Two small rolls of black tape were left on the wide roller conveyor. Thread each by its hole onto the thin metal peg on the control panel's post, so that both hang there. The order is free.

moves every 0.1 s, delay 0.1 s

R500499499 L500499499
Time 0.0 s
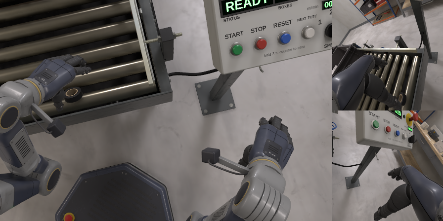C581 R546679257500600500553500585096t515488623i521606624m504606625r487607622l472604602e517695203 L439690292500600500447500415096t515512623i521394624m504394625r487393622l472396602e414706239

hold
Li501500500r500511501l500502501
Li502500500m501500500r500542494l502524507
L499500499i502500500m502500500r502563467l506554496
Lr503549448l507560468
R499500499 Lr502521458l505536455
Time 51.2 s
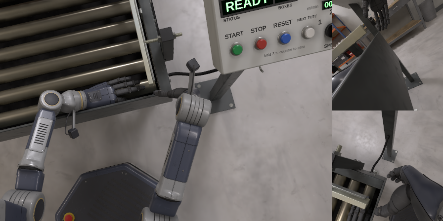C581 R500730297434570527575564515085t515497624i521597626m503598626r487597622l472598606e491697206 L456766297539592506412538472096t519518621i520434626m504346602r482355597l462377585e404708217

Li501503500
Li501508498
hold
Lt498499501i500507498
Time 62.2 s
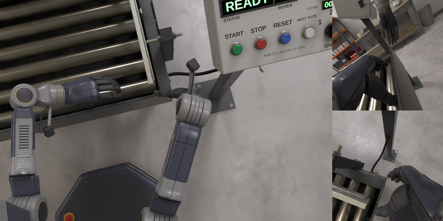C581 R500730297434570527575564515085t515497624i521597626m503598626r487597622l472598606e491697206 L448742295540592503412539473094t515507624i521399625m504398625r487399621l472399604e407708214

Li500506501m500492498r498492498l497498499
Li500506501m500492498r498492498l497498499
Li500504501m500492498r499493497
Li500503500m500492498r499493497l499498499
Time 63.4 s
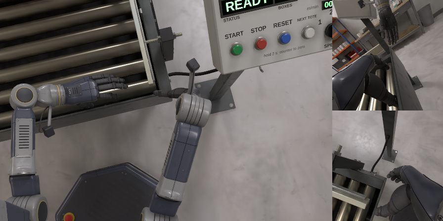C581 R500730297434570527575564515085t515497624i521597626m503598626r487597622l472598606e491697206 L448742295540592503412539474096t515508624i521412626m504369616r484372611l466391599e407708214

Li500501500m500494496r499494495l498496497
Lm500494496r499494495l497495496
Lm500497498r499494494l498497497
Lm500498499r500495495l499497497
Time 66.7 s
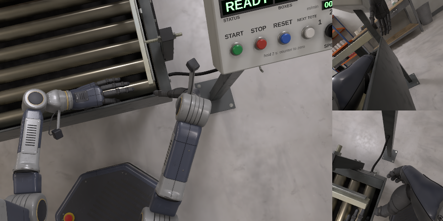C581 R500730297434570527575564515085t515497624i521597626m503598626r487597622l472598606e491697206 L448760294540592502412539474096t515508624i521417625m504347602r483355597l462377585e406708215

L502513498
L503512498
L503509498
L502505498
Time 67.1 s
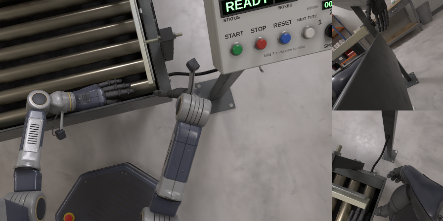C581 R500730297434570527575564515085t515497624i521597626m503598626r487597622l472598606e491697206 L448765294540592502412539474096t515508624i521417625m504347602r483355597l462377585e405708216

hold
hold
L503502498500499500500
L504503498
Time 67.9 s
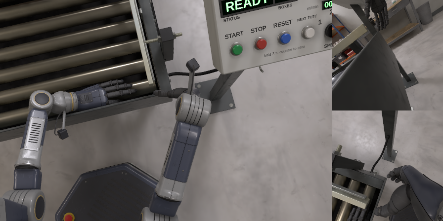C581 R500730297434570527575564515085t515497624i521597626m503598626r487597622l472598606e491697206 L449767294540592501412539473096t516508624i521417625m504347602r482355597l462377585e405708217

hold
Li500507500r500502503
Li501503501
Li502503501r500500499
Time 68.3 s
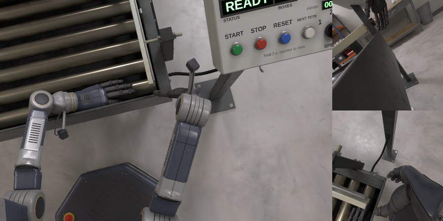C581 R500730297434570527575564515085t515497624i521597626m503598626r487597622l472598606e491697206 L449767294540591502412539473096t516508624i521419626m504347602r482355598l462377585e405708217

Li502503501r500498497
hold
Li500504500r500500499
Li500504500r500501501
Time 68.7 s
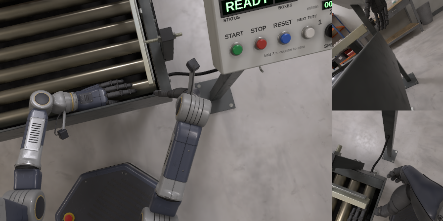C581 R500730297434570527575564515085t515497624i521597626m503598626r487597622l472598606e491697206 L449767294540591501412539473096t516508624i523423627m504347602r482354596l462377585e405708217

Li500504500r500501502
Li500504500r500501502
Li499504500
Li499505500r500501501
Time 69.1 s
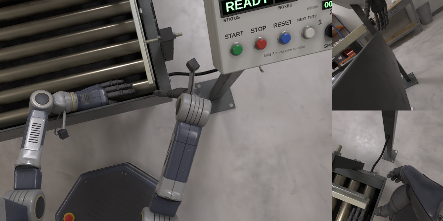C581 R500730297434570527575564515085t515497624i521597626m503598626r487597622l472598606e491697206 L449767294540592501412539473096t516508624i523428627m504347602r482354596l462377585e405708217

Li499505500
Li500506499r501500500
Li500506499
Li499507498
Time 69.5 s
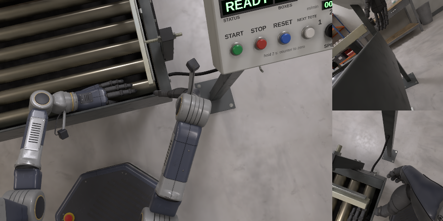C581 R500730297434570527575564515085t515497624i521597626m503598626r487597622l472598606e491697206 L449767294540592501412539473096t516508624i522434627m504347602r482354597l462377585e405708217

Li499505499
Lr500501501
Li500502500r499501501
hold
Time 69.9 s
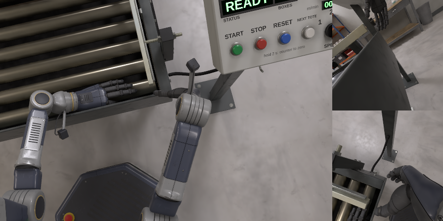C581 R500730297434570527575564515085t515497624i521597626m503598626r487597622l472598606e491697206 L449767294540592501412539473096t515509624i522437626m504347602r483354596l462377585e405708217

Lr499502502
Li500503499
hold
hold
hold
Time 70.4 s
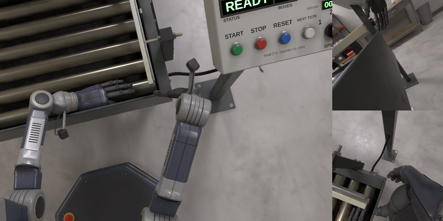C581 R500730297434570527575564515085t515497624i521597626m503598626r487597622l472598606e491697206 L449767294540591501412539473096t515510624i522437626m504347602r482355597l462377585e405708217

L501498498
L501496497
L501493498
L501491498
L501489498r501499499
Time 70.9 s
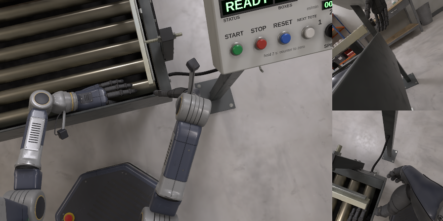C581 R500730298434570526575564515085t515497624i521597626m503598626r487597622l472598606e491697206 L449766294541591501412539473096t515510624i522437626m504347602r481356598l462377585e405708217

L501487498
L501487497
L501487497
L501487497
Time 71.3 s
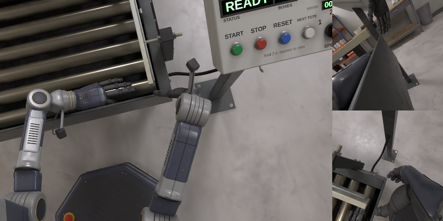C581 R500730297434570527575564515085t515497624i521597626m503598626r487597622l472598606e491697206 L450761294540592501412539473096t514510624i522437626m504347602r482355597l462377585e406708216

L501486497
L501484498
L501482498
L501481498
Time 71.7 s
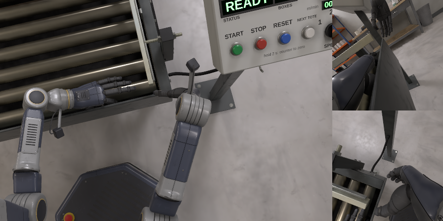C581 R500730297434570526575564515085t515497624i521597626m503598626r487597622l472598606e491697206 L450756294540591501412539473096t514510624i522437626m504347602r482355597l462377585e406708215

L501479498
L501475499
L499471501
L498467503
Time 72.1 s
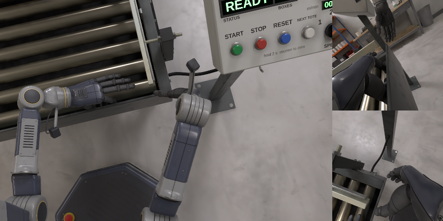C581 R500730297434570527575564515085t515497624i521597626m503598626r487597622l472598606e491697206 L450749294540592501412539473096t515510624i522437626m504347602r482355597l462377585e407708214

L498467504t500498501
R500499499 L499472503
L500479501
L500489499
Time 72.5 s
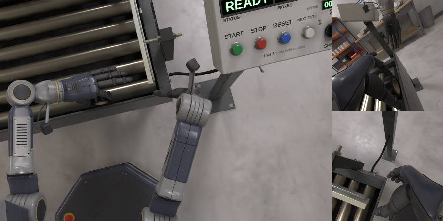C581 R500730297434570527575564515085t515497624i521597626m503598626r487597622l472598606e491697206 L449734296540592502412539473096t515510624i522437626m504347602r482355597l462377585e406708216

hold
hold
L501490499500500499500
L503480498501500497500
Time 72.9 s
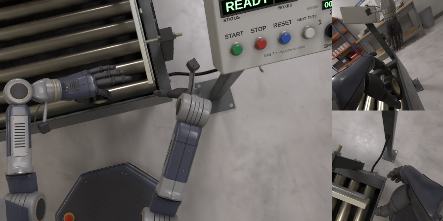C581 R500730297434570527575564515085t515497624i521597626m503598626r487597622l472598606e491697206 L449731296540592502412539473096t515510624i522437626m504347602r482355597l462377585e405708216

L505474497501499496500
R500499498 L507472495501499496500
R501498493503502501500 L508472495501500496500
R503496486506505502500 L508473495501500495500
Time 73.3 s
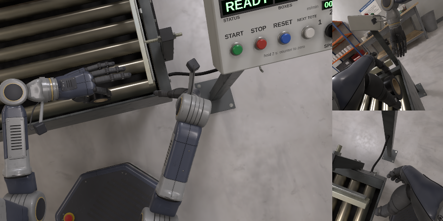C581 R500730297434570527575564515085t515497624i521597626m503598626r487597622l472598606e491697206 L451722295544590503414543472096t515510624i522437626m504347602r482355597l462377585e405708216

R504494478509508503500 L510474494502499495500
R505493473512511504500 L513476492502499495500
R505492472513512504500 L516478491501500495500
R504491472513512504500 L517480491501500495500
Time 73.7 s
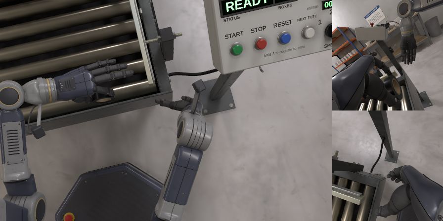C581 R502727289436563543574565515085t515497624i521597626m503598626r487597622l472598606e490704193 L456709293551586506418550473096t515510624i522437626m504347602r482355597l462377585e405708216

R502490473513512504500 L519483490501499494500
R500489473513512505500 L521486488501499494500
R498487474513512505500 L523489487502499495500
R496486474513512504500 L524492487502499496500e505498486
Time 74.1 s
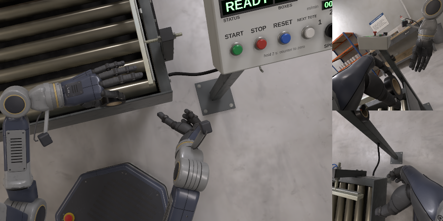C581 R503722278443548566573567514085t515497624i521597626m503598626r487597622l472598606e491708170 L465702289558581507423557473096t515510624i522437626m504347602r482355597l462377585e406708212

R494484476514512504500 L525494486501499495500e506497486
R492483477514512505500 L524495487501499495500e504497485
R492483477513512505500 L524497486502500496500
R492484477513512504500 L524498486502500496500
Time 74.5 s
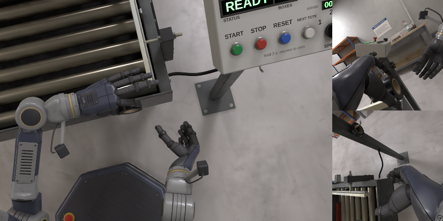C581 R501715269454530584571569515085t515497624i521597626m503598626r487597622l472598606e497706148 L476699283563577509427563473096t515510624i522437626m504347602r482355597l462377585e407707206

R491484478514512504500 L525499486501499495500
R490484482513512505500 L524499487501499495500
R488486495511510505500e487495489 L520499488501500496500
R487489509509508503500e483503505 L516500491501500497500
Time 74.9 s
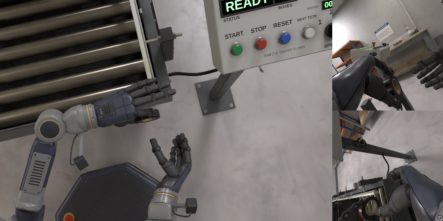C581 R498708260467512594570570515085t515497624i521597626m503598626r487597622l472598606e498699132 L486698278567573511431567473096t515510624i522437626m504347602r482355597l462377585e407705201

R489493519506504502500e490510519 L509500495
R492497523502501501500e498512526
R494499522
R496499517
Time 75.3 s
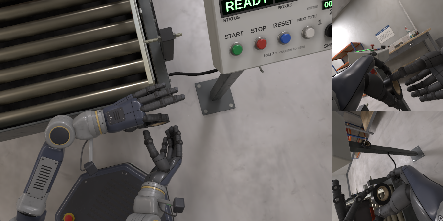C581 R494703265476500597569571517085t515497624i521597626m503598626r487597622l472598606e494703139 L492698275569571512433570474096t515510624i522437626m504347602r482355597l462377585e407705199

R498500509
hold
hold
hold
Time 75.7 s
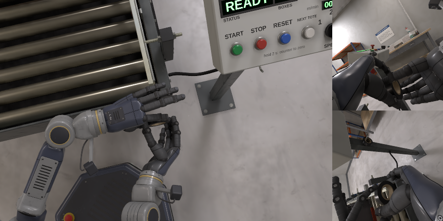C581 R492703272476500597568571517085t515497624i521597626m503598626r487597622l472598606e494705144 L492698275569571512433570474096t515510624i522437626m504347602r482355597l462377585e407705199

Rt500506500i500497499m501496499r500497500l500496502
hold
Rt500506500i500496500m500495500r500496500l500496502
Rt500506500i500494500m500494500r500496500l500496502
Rt500506500i500494500l500496502
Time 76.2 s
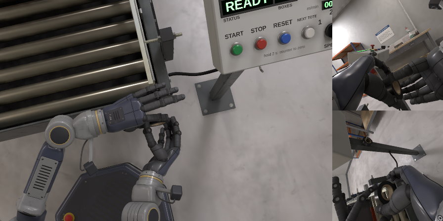C581 R492703272476500597568571517075t515503624i521593625m504593625r487594622l472594607e494705144 L492698275569571512433570474096t515510624i522437626m504347602r482355597l462377585e407705199

Rt499505500i500495500m500495500r500496500l500496501
Rt499505500i500494500m500495500r500496500l500495501
Rt500499500i500494500m500495500r500496500l500497500
Ri500495500m500495500r500496500l500500499 Li500502500
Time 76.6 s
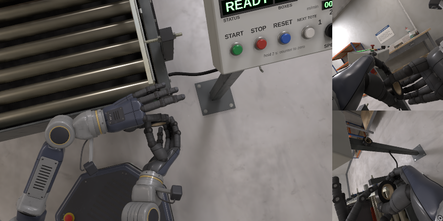C581 R492703272476500597568571517062t515509624i521586625m504586625r488589622l473586610e494705144 L492698275569571512433570474096t515509624i522438626m504347602r482355597l462377585e407705199

Ri500495500m500495500r500496500 Li500503499
Rt500505500i500498500m500499500r500492500l499498498
Rt500513500i500495500m500499500
Rt501520498i500492499m500497499
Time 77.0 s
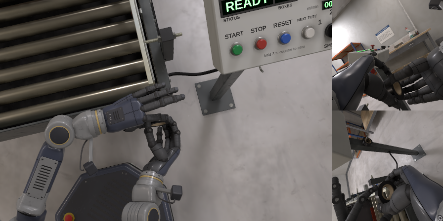C581 R493703272476500597569571516059t515507624i521581625m504583625r488585622l474583611e494705144 L492698275569571512433570474096t515510624i522440625m504347602r482355597l462377585e407705199

Rt501519498i500490499m500495499
Rt501519497i500487498m500491499r500497500l500498500
Ri500486498l500497500 Lt500499500i500501500
Rt501519497 Lt500499500i500499500
Lt500501500i500498500
Lt500503499i500497500
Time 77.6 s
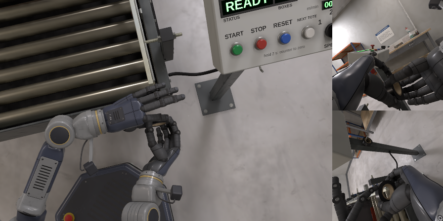C581 R493703272476500597568571517054t515512624i521581625m504583625r488577622l472578609e494705144 L492698275570571512433570474096t515510624i522439625m504347602r482355597l462377585e407705199

Lt500503499i500496500
Li500488500m500511510r501509509l503504505
Li500477500m500525518r503521517l506510511
Li499472500m500528518r503519515l507513513
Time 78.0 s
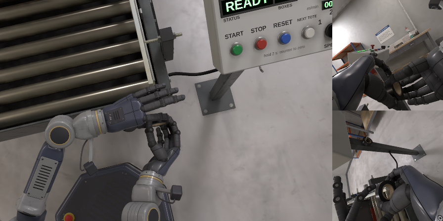C581 R492703272476500597568571517054t515512624i521580625m504583625r487577622l472578609e494705144 L492698275569571512433570474096t515513623i522429625m504354609r483361603l464379588e407705199

Lt500499500i499475500m500525511r503520512l505508508
Li499480499m500520506r502516508l504507506
Lm500514503r502514506l503506504
Lm500509501
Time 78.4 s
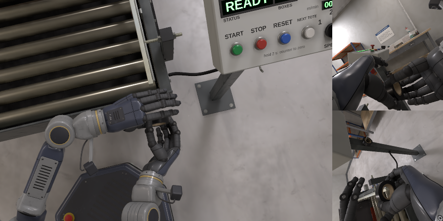C581 R493703272476500597568571517054t515512624i521580625m504583625r487577622l472578609e494705144 L492698275569571512433570474096t515512623i521397625m504387625r487387620l470392600e407705199

Lr500504501
Ll500501501
Lr500501500
hold
hold
